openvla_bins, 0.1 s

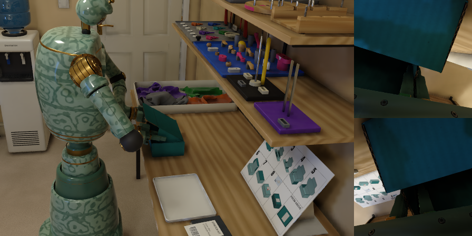R -65 92 1760, 95 19 23, -10 -52 85, 19. L -100 -4 1945, 94 15 31, -25 -33 91, 2. Base. Camera 1689, 4 -90 -43

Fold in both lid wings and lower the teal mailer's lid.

128 128 128 128 128 128 62 128 128 128 128 128 128 1 128 128 128
